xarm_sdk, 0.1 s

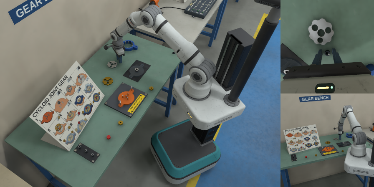R 339 -562 14, 0 0 -100, 5 -100 0, 34. Base. Camera 728 656 1199, -26 -57 -78, -91 42 0
arm.set_servo_cartesian([338.9, -562.1, 13.8, -179.8, 0.1, 3.0])
arm.set_gripper_position(260)
base.move(0.0, 0.0, 0.0)

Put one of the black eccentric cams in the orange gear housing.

arm.set_servo_cartesian([339.0, -562.1, 13.8, -179.9, 0.1, 3.0])
arm.set_gripper_position(0)
